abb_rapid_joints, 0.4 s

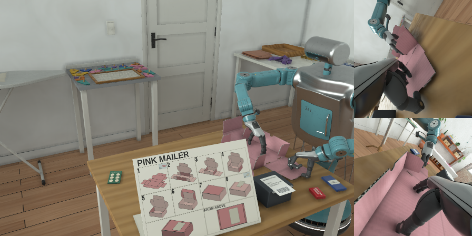R joints 104 23 -97 80 110 -48 -36, 583 -8 15, 1 2 -100, 11 99 2, 96, tips 15 -8 122, 21 106 124, 4 106 125. L joints 65 61 -53 102 95 -50 -61, 581 242 4, 39 -6 -92, -15 98 -13, 27, tips 16 -18 107, 17 -76 108, 6 -44 74. Torso joints 149. Base. Camera 1658 997 801, -47 -78 -41, -86 51 1
T_ROB_R: MoveAbsJ [103.9,23.1,-96.9,79.6,110.5,-48.3,-36.4], vmax, fine, tool0;
T_ROB_R: g_MoveTo 96.0;
T_ROB_R: Set_thumb [15.2,-8.5,122.1];
T_ROB_R: Set_index [21.0,106.0,124.0];
T_ROB_R: Set_middle [3.8,106.0,125.2];
T_ROB_L: MoveAbsJ [65.4,60.7,-52.9,101.7,95.1,-49.8,-61.4], vmax, fine, tool0;
T_ROB_L: g_MoveTo 27.1;
T_ROB_L: Set_thumb [15.5,-17.7,106.6];
T_ROB_L: Set_index [16.5,-76.1,107.8];
T_ROB_L: Set_middle [6.4,-43.6,74.0];
Set_torso [149.0];
Set_base [0.0,0.0,0.0];

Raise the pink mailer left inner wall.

T_ROB_R: MoveAbsJ [103.5,22.2,-97.6,78.5,110.3,-49.0,-36.5], vmax, fine, tool0;
T_ROB_R: Set_thumb [15.5,-7.8,122.4];
T_ROB_R: Set_middle [3.8,109.9,125.3];
T_ROB_L: MoveAbsJ [66.0,61.0,-54.4,106.3,80.4,-46.2,-36.2], vmax, fine, tool0;
T_ROB_L: g_MoveTo 23.7;
T_ROB_L: Set_thumb [14.6,-20.2,105.0];
T_ROB_L: Set_index [16.1,-75.5,107.7];
T_ROB_L: Set_middle [6.4,-43.6,74.1];
Set_base [0.1,0.0,0.0];
